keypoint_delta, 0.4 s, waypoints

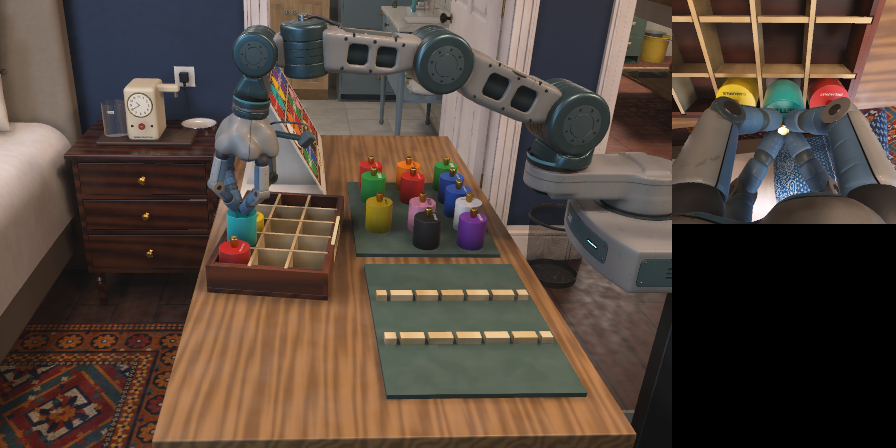R -152 461 1048, -13 99 2, -76 -9 -64, 9, tips 0 -16 154, 14 0 154, 0 12 153, -13 0 154. Base. Camera 585, 1 43 90, 100 -2 0

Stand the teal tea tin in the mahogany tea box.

R500509500493499494506501506t500505497i489498494m500493496r510498495 B500500501
